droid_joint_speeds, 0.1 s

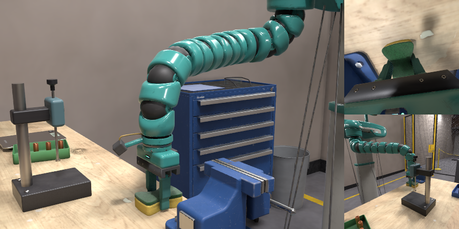R joints 19 29 -23 0 -3 -29 28, 735 -3 16, 0 0 -100, 0 -100 0, 44. Torso joints 725. Camera 1131 670 371, -53 -82 -20, -84 54 -1

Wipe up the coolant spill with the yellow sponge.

[-0.48, -0.04, 0.33, 0.07, -0.01, -0.06, -0.19, 0.62, 0.000]
